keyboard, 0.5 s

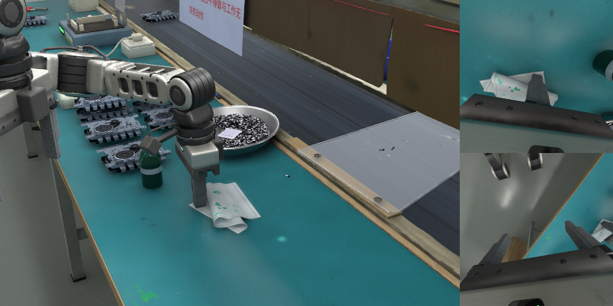R -278 350 666, 0 100 0, 34 0 94, 110. L -69 534 882, 1 100 0, -34 0 94, 0. Camera 1297, -1 45 89, 100 3 0

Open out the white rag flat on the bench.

L> a41 s17 q4
